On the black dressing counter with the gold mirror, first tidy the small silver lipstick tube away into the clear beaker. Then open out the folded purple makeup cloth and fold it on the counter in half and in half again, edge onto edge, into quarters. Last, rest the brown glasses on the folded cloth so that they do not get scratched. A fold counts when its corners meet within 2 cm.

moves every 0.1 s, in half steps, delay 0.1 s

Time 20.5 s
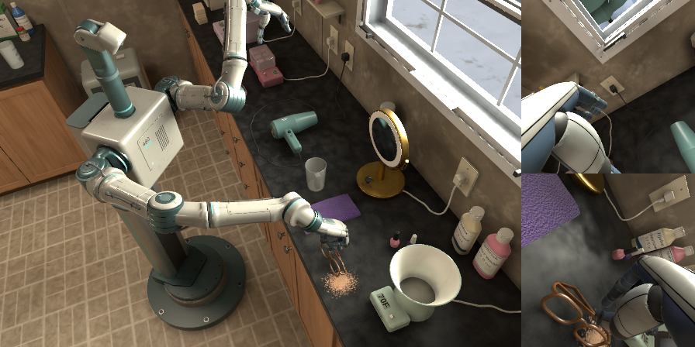C548 R527766405512593464595500532000t516540623i516563622m506537587r491532579l482532570e415706404 L493681568500600499413500451093t515510622i521397619m504395623r487394619l472398598e453689498

Rt499489499i499503501
R500500500498500502500t499476499i499516501
Rt499468499i499526500
R500500500498500502500
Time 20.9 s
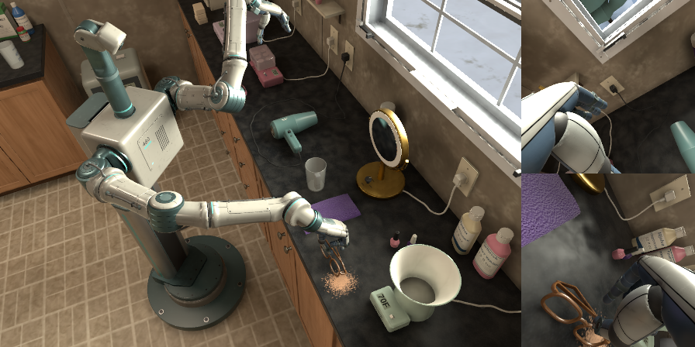C548 R527766405511592464595501532021t515520623i515576623m506536587r491532579l482532570e415706404 L493681568500600500413500451093t515510622i521397619m504395623r487394619l472398598e453689498

R500500500496500501500t500488499
R502500500496500501500
R502502500498500502500
R500502500497500504500
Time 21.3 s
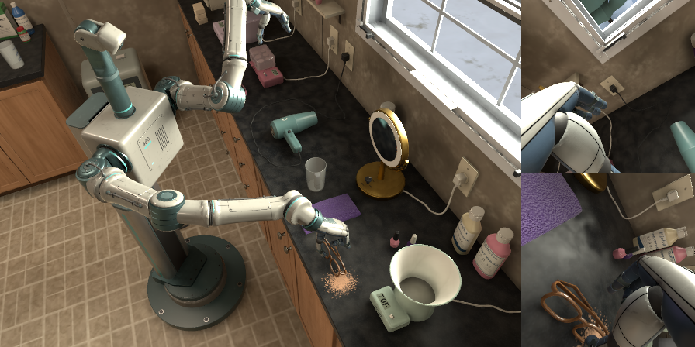C548 R528766405510592461595503532039t515508622i515587623m506536587r491532579l482532570e416706406 L493681568500600500413500451093t515510622i521397619m504395623r487394619l472398598e453689498

hold
R500500500496500501500
R500500498496500501500
R502500500498500502500
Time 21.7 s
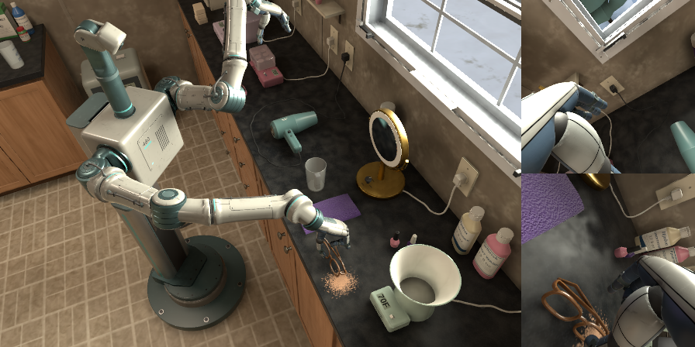C548 R527766404509591459595505532039t515508622i515587623m506536587r491532579l482532570e416705407 L493681568500600500413500451093t515510622i521397619m504395623r487394619l472398598e453689498

R502500500498500502500
R500502500496500501500
R500502500495500503500
R500500500
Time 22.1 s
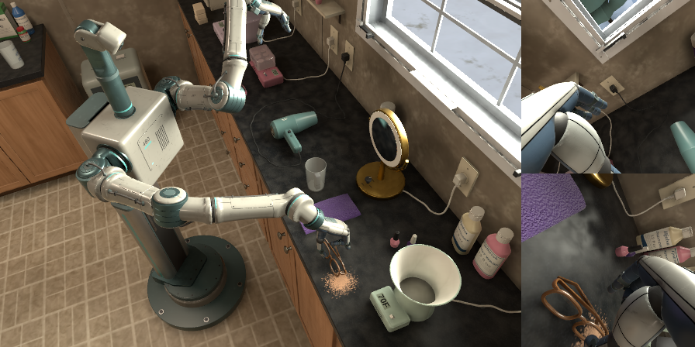C548 R528766404507590457595508531039t515508622i515587623m506536587r491532579l482532570e417706408 L493681568500600500413500451093t515510622i521397619m504395623r487394619l472398598e453689498

R500502500498498502500
R500512500
R500524500
R500528500
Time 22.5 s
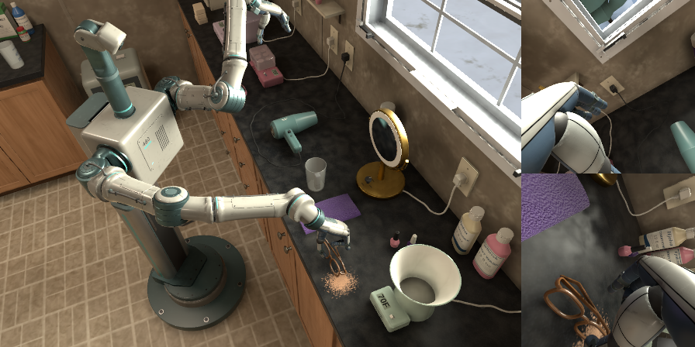C548 R527769404507590456594509532039t515508622i515587623m506536587r491532579l482532570e418707409 L493681568500600499413500451093t515510622i521397619m504395623r487394619l472398598e453689498

R500526500
R500526500
R500524500
hold
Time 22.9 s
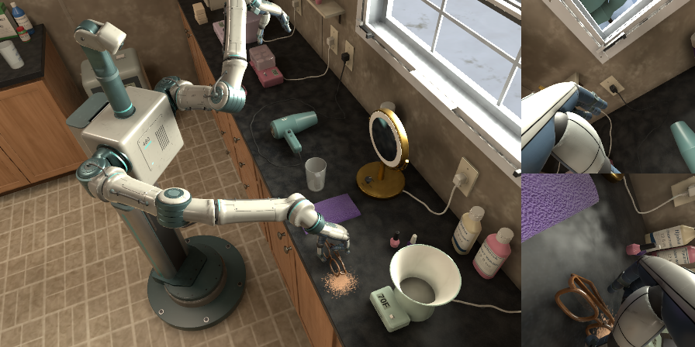C548 R527775404507590456594509532039t515508622i515587623m506536587r491532579l482532570e418709410 L493681568500600500413500451093t515510622i521397619m504395623r487394619l472398598e453689498

hold
hold
R500500500t500505500i500494500
hold
Rt500504500i500494500
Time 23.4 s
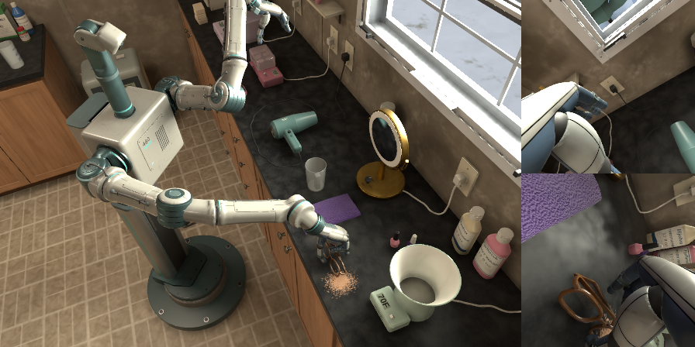C548 R528775404507590456594509532033t515511622i515582623m506536587r491532579l482532570e418710410 L493681568500600499413500451093t515510622i521397619m504395623r487394619l472398598e453689498

Ri500492500
hold
Rt500501500i500494500
Rt500503500i500496500
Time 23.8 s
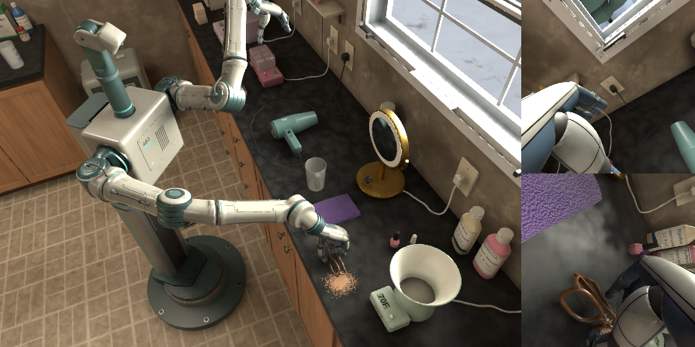C548 R528775404507590456594509532027t515513622i515575623m506536587r491532579l482532570e418710410 L493681568500600499413500451093t515510622i521397619m504395623r487394619l472398598e453689498

Rt500504500i500497500
Rt500504500i500497500
Rt500504500i500497500
Rt500504500i500497500
Rt500502500i500499500r500500499
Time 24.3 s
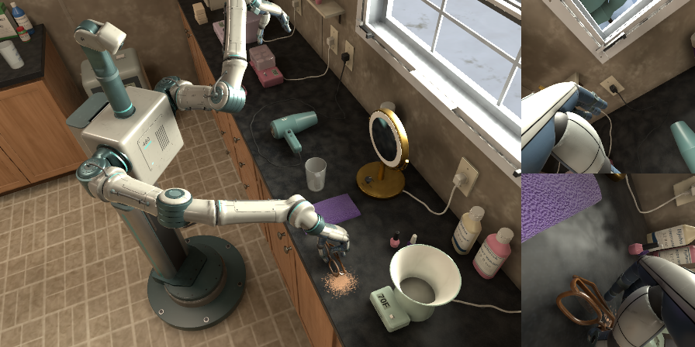C548 R528775404507590456594509532022t515517622i515571623m506536587r491532579l482532570e418710410 L493681568500600499413500451093t515510622i521397619m504395623r487394619l472398598e453689498

Rt501506498i501494499m500499498r500499497l501500499
Rt501511497i501490498m500498496r500499496l502499496
Rt501512497i501489498m500498496r500499496
Rt501512498i501489498m500498496r500499496l502499496
Rm500498496r500499496l502500496
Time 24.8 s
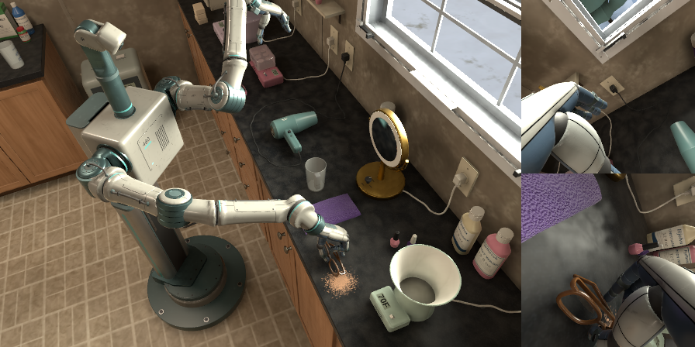C548 R528775404507590456594509532019t515518621i515570622m507534583r491531575l483531566e418710410 L493681568500600499413500451093t515510622i521397619m504395623r487394619l472398598e453689498

Rm500498496r500499496l501500496
Rm500499496r500499496l501499496
R500498500m500499496r500499496l500499496
R500490500m500499496r500499496
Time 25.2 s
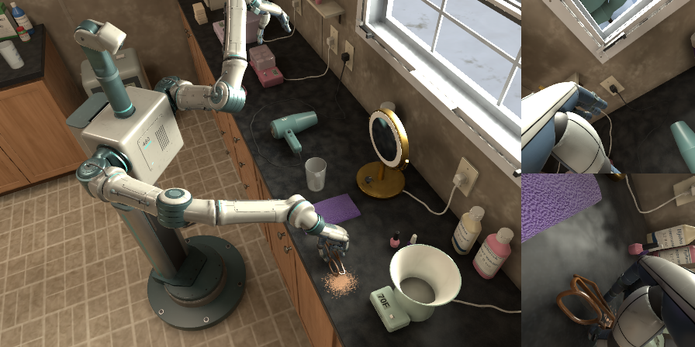C548 R528774404507590456594509532018t515518622i515570622m507532577r492529570l483530560e418709410 L493681568500600500413500451093t515510622i521397619m504395623r487394619l472398598e453689498

R500478500t500512498m500499496r500499496
R500464500m500499496r500500496l500501498
R500462500m500500497r500500496
R500476500
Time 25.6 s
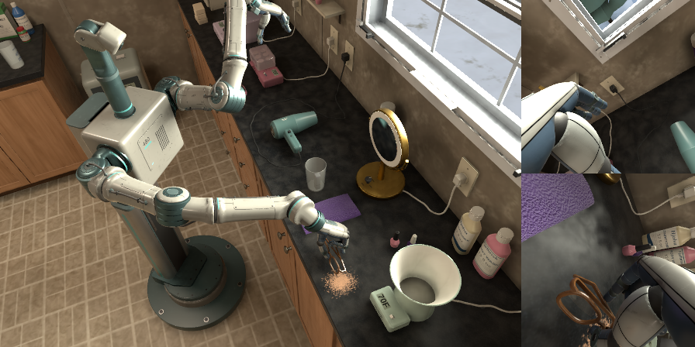C548 R528768404507589456594509532017t515519622i515570622m507531573r492529566l483531557e418706409 L493681568500600499413500451093t515510622i521397619m504395623r487394619l472398598e453689498

Rm500501498r500500496
hold
hold
R499482480500500498500
R498466457503500496500e485498478
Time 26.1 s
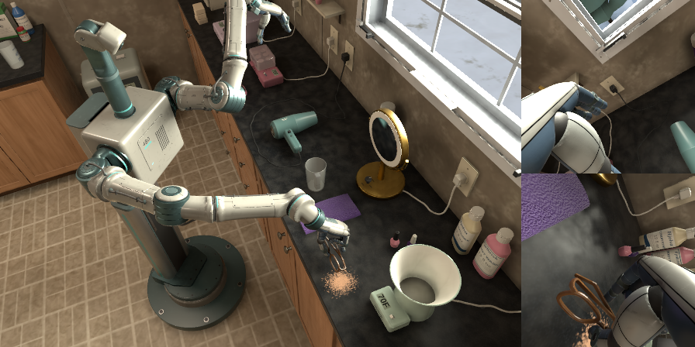C548 R528767404507590456594509532017t515519622i515570622m507532571r492529564l483531556e417705408 L493681568500600499413500451093t515510622i521397619m504395623r487394619l472398598e453689498

R497470437506502487500e476504458
R495488423509502479500e465508447
R495496419512500475500
R495500419512500473500
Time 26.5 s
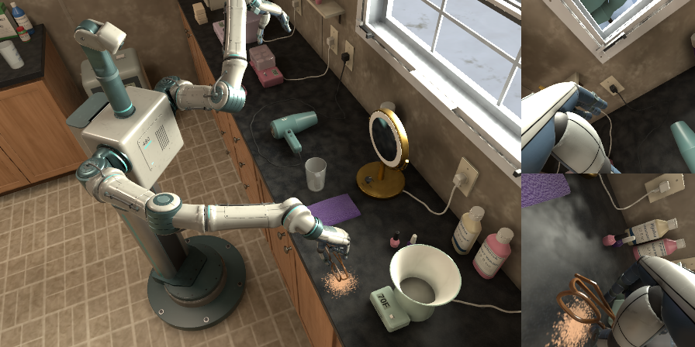C548 R527762390517590460595496531017t515519622i515570622m507532571r492529564l483531556e411706398 L493681568500600499413500451093t515510622i521397619m504395623r487394619l472398598e453689498

R497500421512500471500
R497498421512500471500
R496498417512500473500
R495500423510500475500
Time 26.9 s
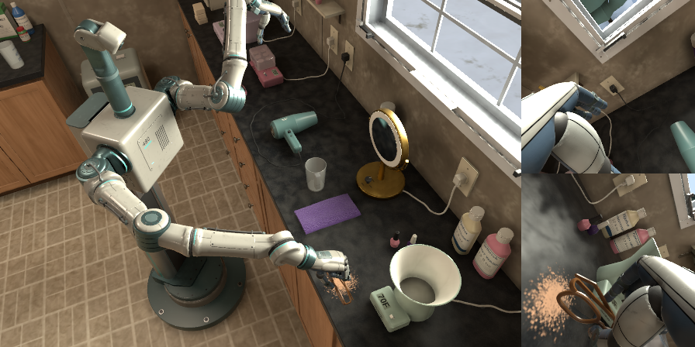C548 R527761373535588468592474530017t515519622i515570622m507532571r492529564l483531556e404713391 L493681568500600499413500451093t515510622i521397619m504395623r487394619l472398598e453689498

R497502449506500483500
hold
R500500500
R500498502
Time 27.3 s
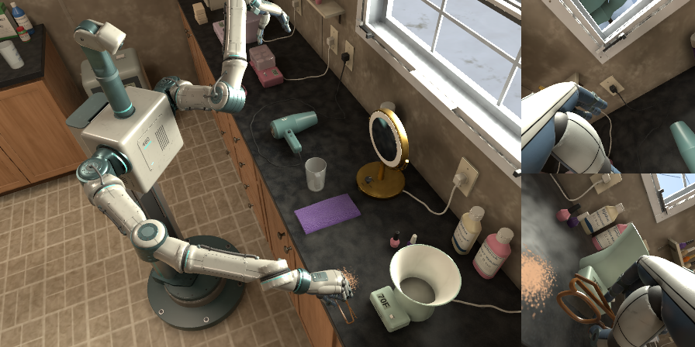C548 R527761364544585472589464529017t515519622i515570622m507532571r492529564l483531556e403718390 L493681568500600499413500451093t515510622i521397619m504395623r487394619l472398598e453689498

hold
hold
Lm500501500
Li498500500m500512501r500507502l500501501
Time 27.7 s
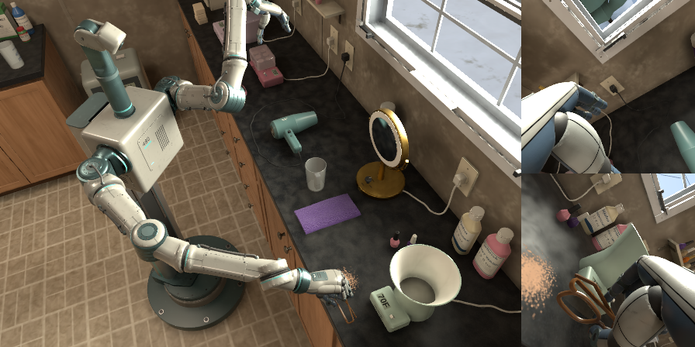C548 R527761364544585472589464529017t515519622i515570622m507532571r492529564l483531556e403717390 L493681568500600500413500451093t515510622i521397619m504395623r487394619l472398598e453689498

Li496500500m500542493r500531502l501516506
Li495500500m501555481r502561485l505545503
Lm502551469r503563461l508560484
Lm502528475r502542458l507549470
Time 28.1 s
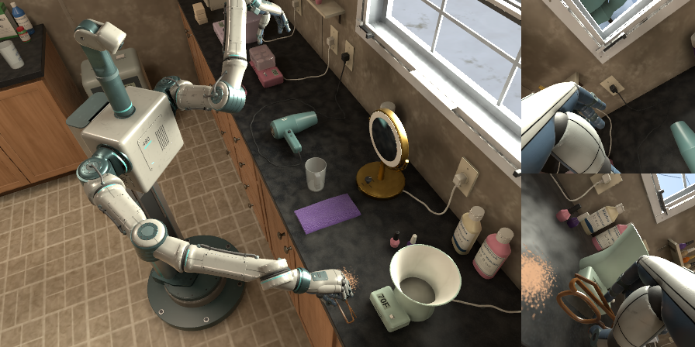C548 R527761364544585472589464529017t515519622i515570622m507532571r492529564l483531556e403717390 L493681568500600500413500451072t515510622i517397619m505450607r490453607l476441602e453689498

Lm501511486r501513475l505525473
Lm501505492r501502491l503509483
Lm500503494r501501496l502503493
Lm500502495l501501496
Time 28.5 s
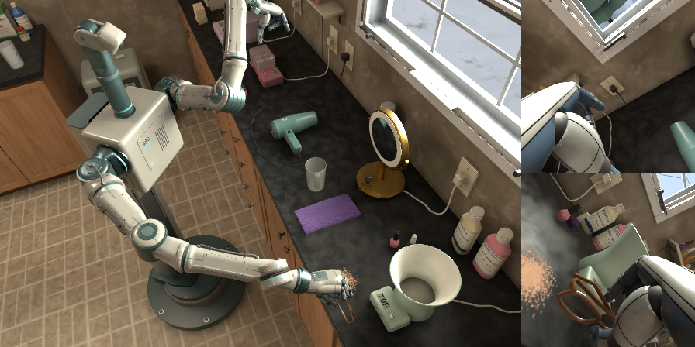C548 R527761364544585472589464529017t515519622i515570622m507532571r492529564l483531556e403717390 L493681568500600500413500451065t515510622i516397619m506463590r491468581l481467573e453689498

L499504504l501500498
L498512512498504502500
L497520520495506503500e497484506
L498528528493508505500e495476507
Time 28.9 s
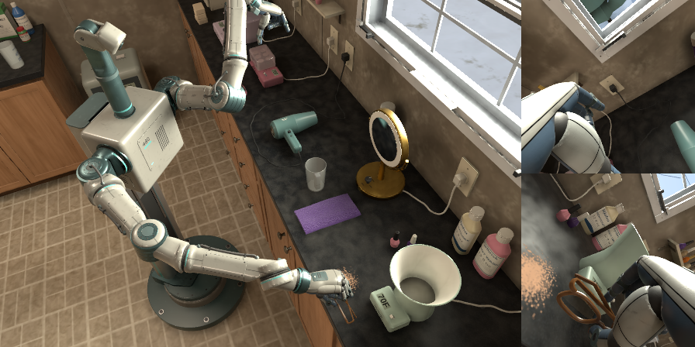C548 R527761364544585472589464529017t515519622i515570622m507532571r492529564l483531556e403718390 L492683570499600498412498453065t515510622i516397619m506464587r492469579l481468571e453688499

L498538532493510507500e496474512
L498548532491514507500e496474512
L498558532489516507500e496470516
L498568530489520507500e494466517
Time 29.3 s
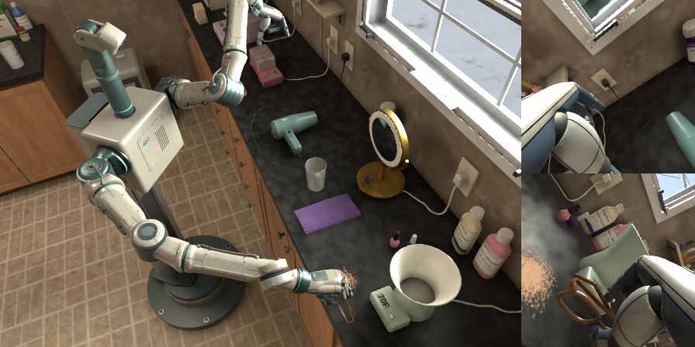C548 R527761364544585472589464529017t515519622i515570622m507532571r492529564l483531556e403718390 L492694577493599491408490463065t515510622i516397619m506464587r492469579l481468571e452682502

L501576522489524507500e490462517
L503584510487528506500e487458520
L506590499485532504500e485458522
L508594483486534502500e483456522
